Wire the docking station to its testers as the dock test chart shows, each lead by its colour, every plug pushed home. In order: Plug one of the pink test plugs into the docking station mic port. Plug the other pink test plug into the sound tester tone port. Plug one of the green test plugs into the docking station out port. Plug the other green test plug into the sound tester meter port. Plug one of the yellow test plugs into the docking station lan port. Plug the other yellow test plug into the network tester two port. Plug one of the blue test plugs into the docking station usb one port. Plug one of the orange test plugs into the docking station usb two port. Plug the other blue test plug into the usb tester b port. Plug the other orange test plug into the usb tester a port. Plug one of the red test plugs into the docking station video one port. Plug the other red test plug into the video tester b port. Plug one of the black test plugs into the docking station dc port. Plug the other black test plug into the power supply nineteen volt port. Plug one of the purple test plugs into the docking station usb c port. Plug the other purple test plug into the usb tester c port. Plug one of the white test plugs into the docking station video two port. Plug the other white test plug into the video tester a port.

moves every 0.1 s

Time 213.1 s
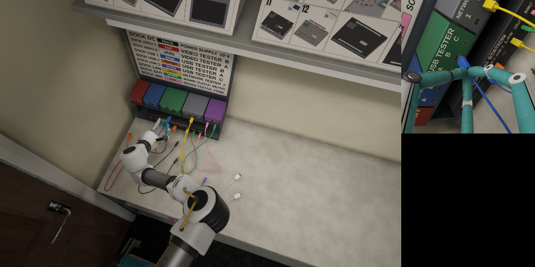C562 R459731385526554580483584449000t500494700i505502701m495502701e501653273

R503504518
R500504514
R500502508
hold
hold
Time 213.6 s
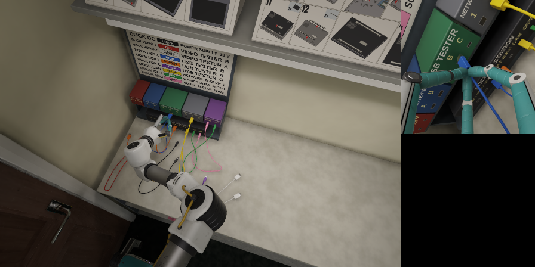C562 R460732390525554580484584449000t500494700i505502701m495502701e500654274

hold
hold
R500501500501497504500
R502502500502493509500
R504503500502490512500
R504502500502489513500
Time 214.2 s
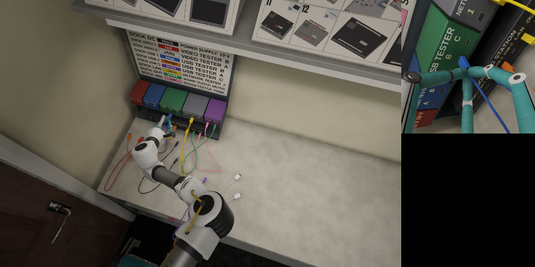C562 R460734390513554583479583449000t500494700i505502701m495502701e505656271

R503502500502489513500
R503502500502489512500
R501502501501492509500
R499501503
R496501504
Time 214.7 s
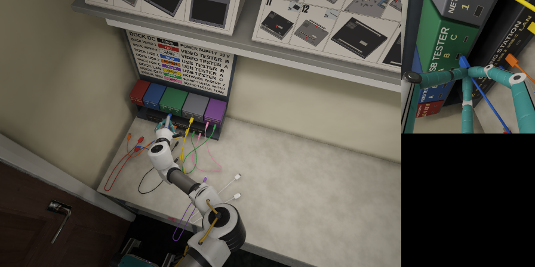C562 R460735391496554584474581448000t500494700i505502701m495502701e513661264

R496500504
R497499503
R499499503
R500498503t500505498i491495496m509496496
R500498503
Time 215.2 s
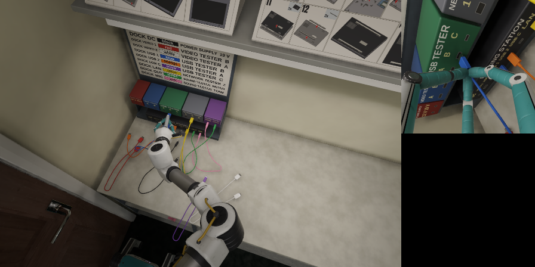C562 R460736392496554584474581447000t500495699i505503701m495503701e512661264

R500498503
Ri491494496
Rt500505498i490493496m510494496
hold
hold
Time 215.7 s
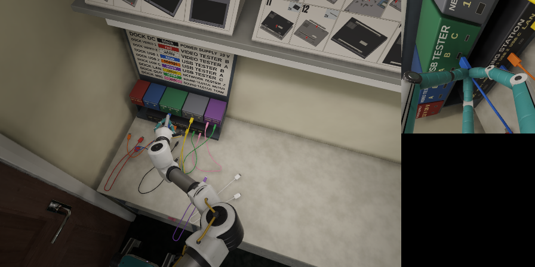C562 R460736392496554584474581447000t500495699i505504701m495503700e512661265

R498498498
R497498493
R497496490503502502500
R499494488504503505500
R500495493504503505500
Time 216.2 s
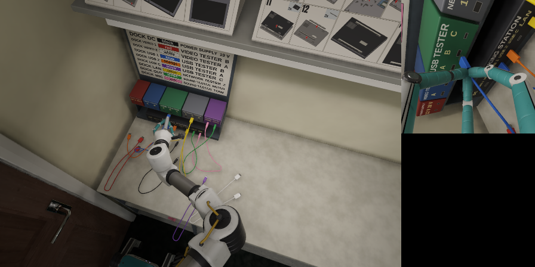C562 R459735390496552586471581450000t500495699i505503701m495502700e514663263

R501497500
R500500505t500505499i491495497m509495497
R499501506t500504499
R499501504m509496497
R499501503i491495496
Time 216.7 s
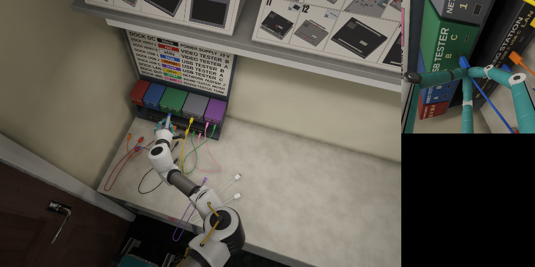C562 R460735391496550587468581452000t500494700i505503701m495502701e514665262

R499500503
R500500504
hold
Rt500505498m509495496
Ri490494496m510495496
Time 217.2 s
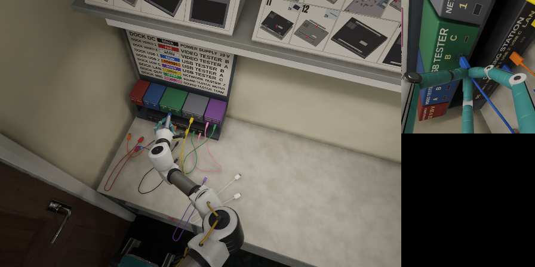C562 R460735392496550587468581452000t500495699i505503701m495503701e513666263

Rt500505498
R499498501
hold
R500498501501500502500
R502498501501500504500
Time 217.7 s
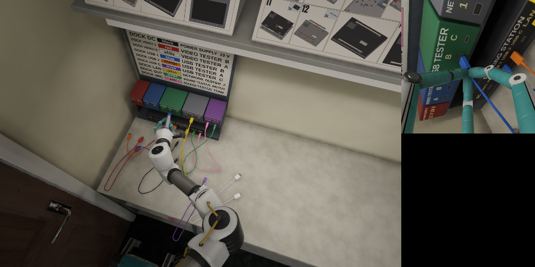C562 R460735392496550587467581452000t500495699i505503701m495503701e513666262

R501497501499500499500
R500496502498500494500e495485508
R499497502500500499500e499495502
R501499502503500509500
R504501502506500518500
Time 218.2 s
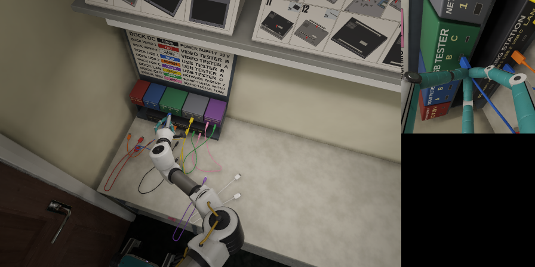C562 R460735393495550587466581452000t500495699i505504701m495503701e513665262

R506501501507500520500
R505501501506500518500
R504500501505500513500
R501498503502500504500
R500497504500500496500
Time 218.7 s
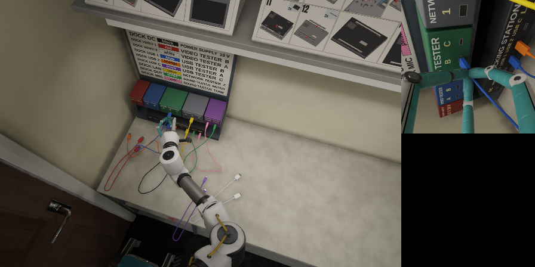C562 R461735393484542590449574457000t500495699i504504701m495503701e517679254

R498496505498500490500
R499496505497500489500
R501496505499500494500
R503497505500501500500
R503498506500501497500i492492496
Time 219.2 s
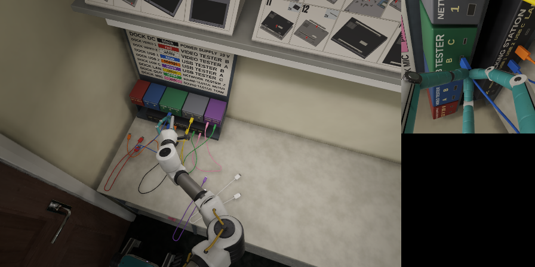C562 R461735394488545588456577454000t500496699i503505701m495504701e516673258

R503496507498501493500
R502495508499500494500
R503496508500501499500
R504498506501501502500
R504497506
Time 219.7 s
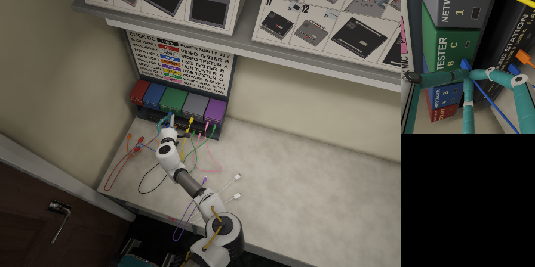C562 R462735395489547588458578453000t500496699i503506700m495504701e515670260

R504497507
R504496508
hold
hold
hold
R501498504m510492496
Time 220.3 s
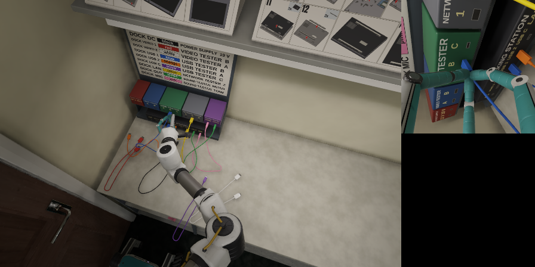C562 R462734395489547588458578453000t500497698i503507700m495505701e515670260

R499499500t500498500i498493498m505495497
R497500497t500489501i508499499m495501498
R496500495t500485501i514503500m488505499
R495497493t500487501i515505501m488507500
R495494491i509505500
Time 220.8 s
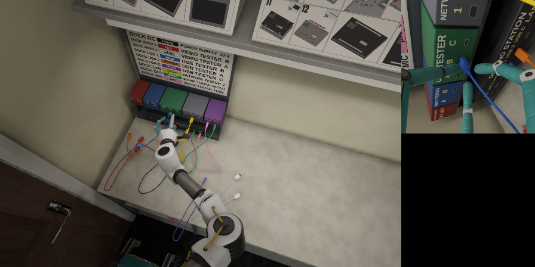C562 R461735393490546588458578454026t500480700i517509700m483509700e515671259

R494488490t500498500i503502500m498502500
R493485490
R493488493i499500500
R495493496
Re500497501
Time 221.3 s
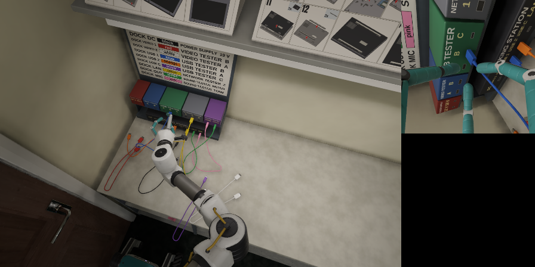C562 R459731391490546588458578454028t500480700i518511700m482510700e517668258

hold
hold
hold
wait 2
R498488490498501498500t500495500i505502500m495502500
R498477480495501495500t500489500i509505500m491505500
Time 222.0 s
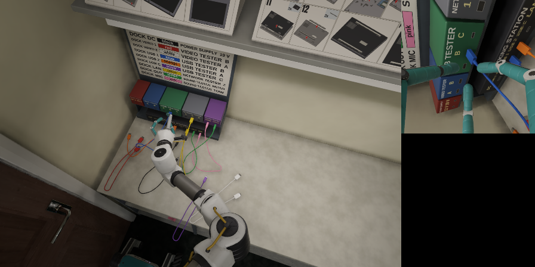C562 R459729389491547588458578454034t500476700i520512700m480512700e517666258

R496469467491502492500t500485500i513507500m487508500
R494472457488503490500t500484500i515508500m485509500
R490482449487504488500t500484500i515509500m485509500
R486492444486504488500t500483500i515509500m485509500e493451504
R482499442486504487500t500483500i515509500m485508500e491466506
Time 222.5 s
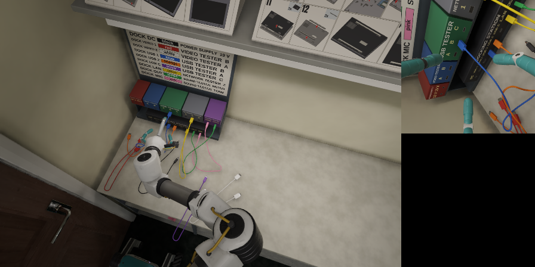C562 R457721369502561579467575442089t500449700i544525700m456526700e519644258

R480501443486504488500t500487500i512507500m488507500e489478508
R480503445486504488500e489485509
R482503449487504489500
R484504457489503490500
R486503467491503492500
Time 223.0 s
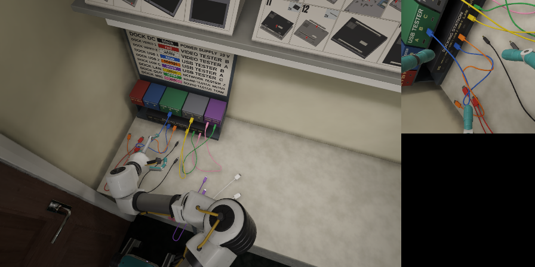C562 R450723346517573566476568431110t500439700i553531700m447531700e514636262

R491502480494502495500
hold
R498500497
hold
hold
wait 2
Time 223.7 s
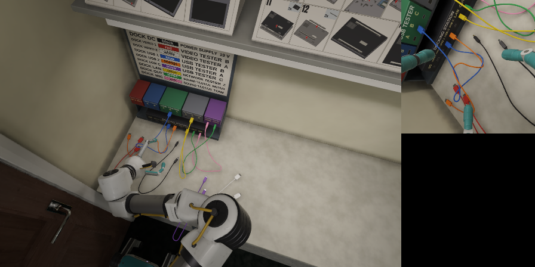C562 R449724342520575563477566429110t500439700i553531700m447531700e511634264

R497499499
hold
hold
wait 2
R487503499
R474507499
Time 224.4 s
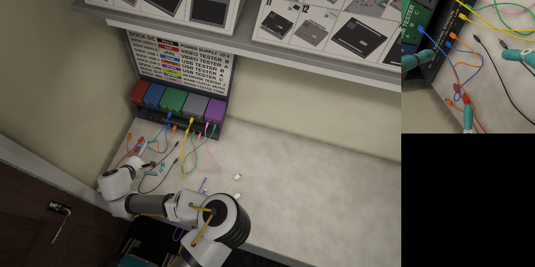C562 R448724342520575563477566429110t500439700i553531700m447531700e510634265

R459510499
R450511499
R443512499
R440513499e453513529
R444513499e454513525
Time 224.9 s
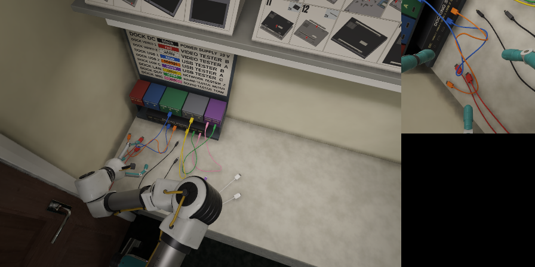C562 R430729342520575563477566428110t500439700i553531700m447531700e493640278

R449511499e458512521
R458509498
R467507498
R479506497
hold
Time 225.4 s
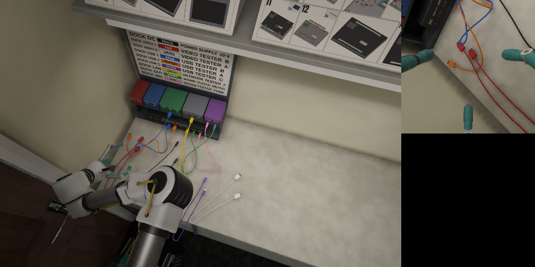C562 R410734342520575563477566428110t500439700i553531700m447531700e477644285

hold
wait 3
R499499500
hold
hold
R499509502502502499500t500505500i496498500m504497500
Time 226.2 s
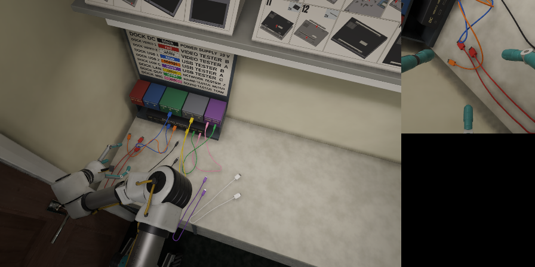C562 R409734342520575563477566428110t500439700i553531700m447531700e477645285

R498521504504504498500t500510500i491495500m509495500
R497534507506507497500t500511500i490494500m510494500
R495540508508508497500t500511500i490494500m510494500
R495542509508509497500t500512500i490494500m510494500
R495540509508508497500t500512500i490494500m510494500
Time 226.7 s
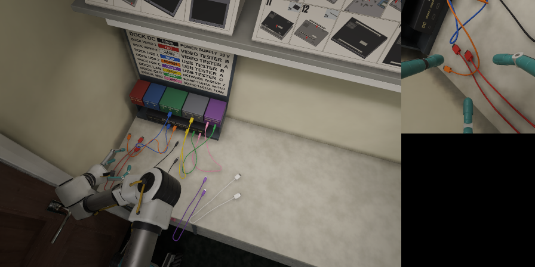C562 R409748345529569567473572437077t500456700i539523700m461523700e468657287

R496534509507507497500t500512500i489494500m511494500e477538499
R497528507506505498500t500513500i489494500m511494500e487541495
R499518504504503498500t500513500i489494500m511494500
Rt500513500i489494500m511493500
Rt500506500i489493500m511493500
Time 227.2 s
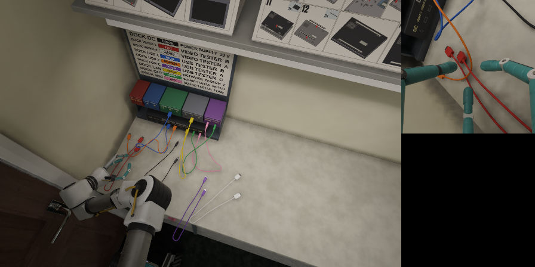C562 R409759348536563569471578444040t500475700i524514700m477514700e461671286

Rt500506500i495497500m505497500
Rt500502499i498499499m502499499
R500499501t500509498i492496497m508496497
R502500510499501501500t500503499i496497499m505498499
R505502522498501501500t500508498i490494497m510494497
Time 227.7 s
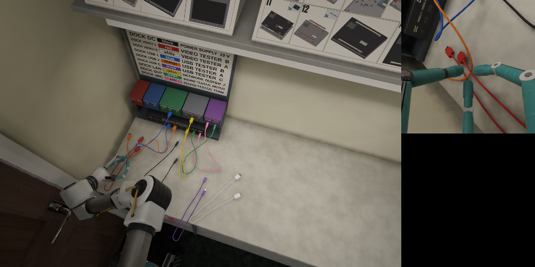C562 R409759349536563569471578445015t500486699i512507698m488507698e462671286

R509504532497502502500t500497501i503502502m497502502
R511506536496502502500
R510511532e502511497
R507516524e502521494
R505519513m499500500e500523494
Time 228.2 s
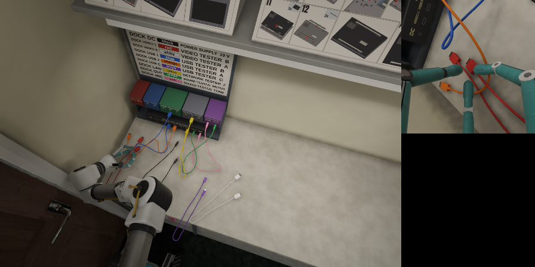C562 R414763363536567565467575442019t500484699i514508700m487508700e462674285

R504516506e500517495
R503513503
R501510501
R500506501
hold
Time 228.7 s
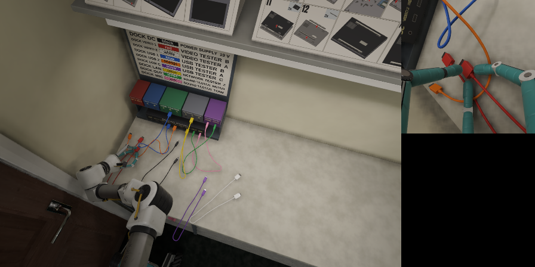C562 R415769365536566565467575442019t500484699i514508700m486508700e462679284

hold
hold
hold
R499502499499501501500t500504500i496498500m504498500
R499505499498502501500t500505500i495497500m505497500
R499505500t500505500i495497500m505497500
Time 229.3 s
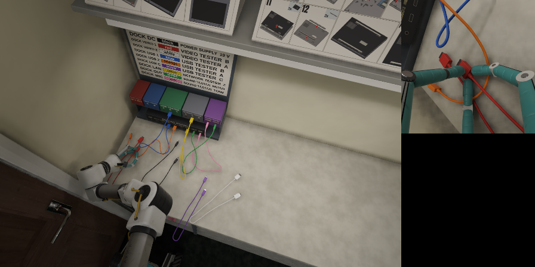C562 R416770365536568564466574442010t500488699i510505700m490505700e461679284

R498503500t500505500i495497500m505497500
Rt500505500i495498500m505498500
R498501500t500505500i495499500m505499500
Rt500502499i496499499m504499499
Rt500506498i492497497m509497497
Ri491497497
hold
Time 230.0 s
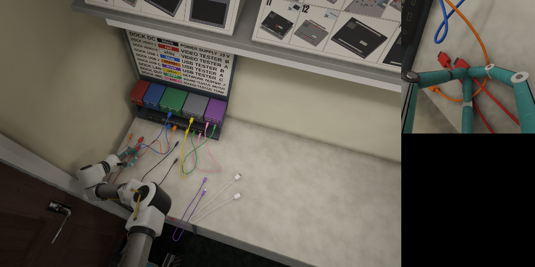C562 R415771365537568564466573441000t500493699i506502700m494502700e460680284

R499498499
R500495499
R500492499
R499489499
R499486499
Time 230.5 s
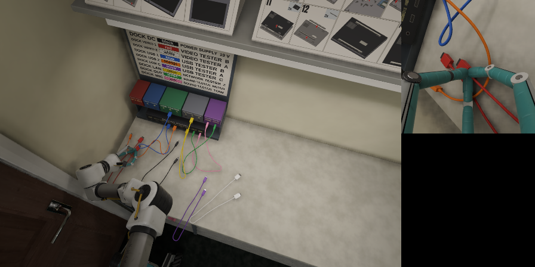C562 R415769365537568564466573441000t500494699i505503700m495503700e461679284

R499485500
R499488500
hold
hold
hold
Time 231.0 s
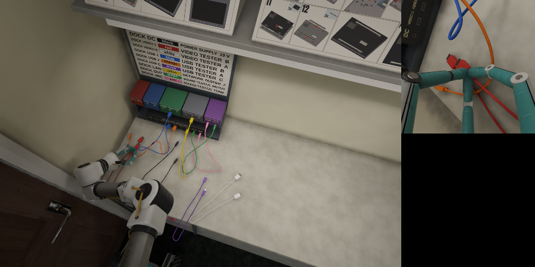C562 R415765365537568564466573441000t500494699i505503700m495503700e463677284

hold
hold
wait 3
R503493493500504500500
R507486486500508500500
R512478478500513500500
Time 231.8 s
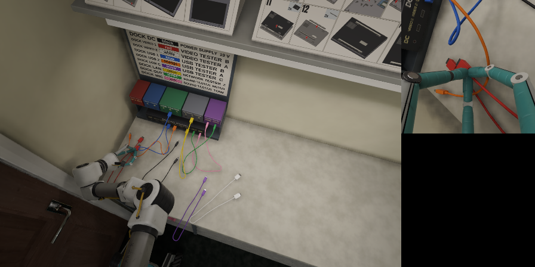C562 R417764363539568562463573443000t500494699i505503700m495503700e463676284

R513476472500515500500
R514477466500518499500
R515480462500519499500e503499500
R515485457500520499500e504504498
R515491453500520499500e503500499
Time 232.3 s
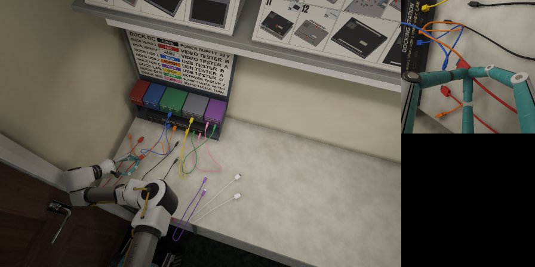C562 R425754345554568549448573455000t500494699i505503700m495503700e466675284

R515501452500520499500e498497501
R515511455500520499500e495492503
R514521461500519499500e490492504
R514526467500518500500e490500502
R511526475499516500500
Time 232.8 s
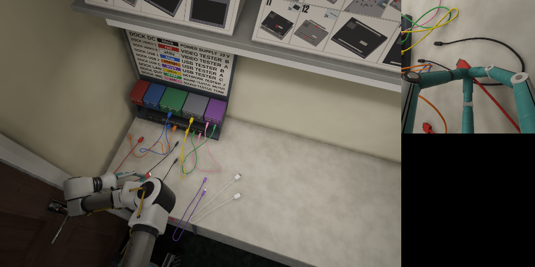C562 R432761326566568532438574472000t500494699i505503700m495503700e464673285

R508524483499512500500
R503520490499507500500
R501517496
R499512499500501500500
R499508501
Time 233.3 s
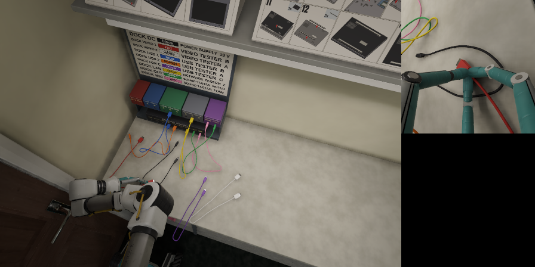C562 R434769323569568526436573477000t500494699i505503700m495503700e462679284

R498504501
hold
R499500500
hold
hold
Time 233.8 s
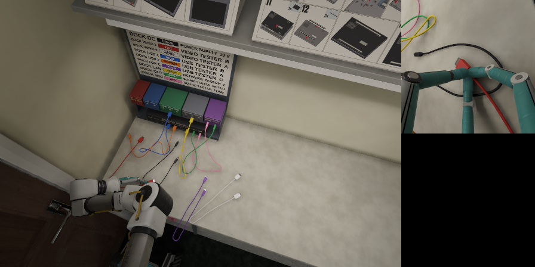C562 R434770323569568526436573477000t500494699i505503700m495503700e462680283

hold
Ri493497497
R500499500t500497500i500500499m500500499
Rt500484501i512507500m487507500
Rt500476501i520512500m479512500
R499499500t500480500i520512500m481512500
Ri516511501m485510501
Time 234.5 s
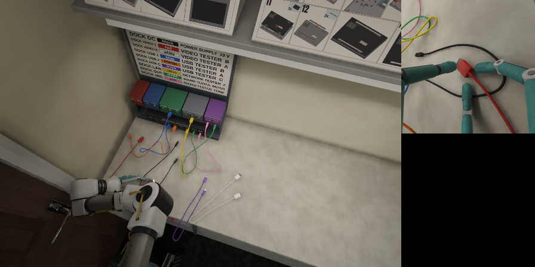C562 R434770324569568526436574477035t500471700i520509698m480509698e462680283

Ri513510501m488510501
Ri512510502m489510502
Ri511511502m490510502
Ri511511502m490511502
Ri511512502
R498498496i511512503m490512503
